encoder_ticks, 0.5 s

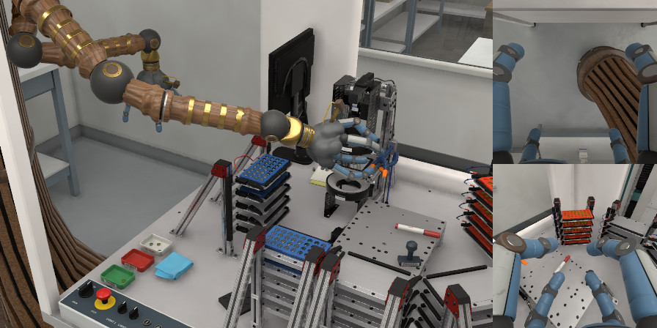R joints 62 60 -78 48 -86 12 -81, 946 -724 1211, 92 -10 -38, -34 -67 -66, 69, tips 0 -50 179, 39 0 179, 0 39 179, -39 0 179. L joints -101 56 113 117 -50 -88 66, 440 12 1060, 0 0 -100, 0 -100 0, 195, tips 0 110 179, 110 0 179, 0 -110 179, -110 0 179. Torso joints 669. Camera 320 -1953 1950, 20 85 -49, 97 -23 -1
2748,2726,1159,2596,1068,2187,1122,69,0,-50,179,39,0,179,0,39,179,-39,0,179,898,2690,3336,3384,1479,1049,2798,195,0,110,179,110,0,179,0,-110,179,-110,0,179,669

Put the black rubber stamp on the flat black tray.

2752,2725,1166,2606,1030,2194,1154,49,0,-36,179,34,0,179,0,34,179,-34,0,179,899,2690,3334,3385,1479,1046,2797,195,0,110,179,110,0,179,0,-110,179,-110,0,179,665
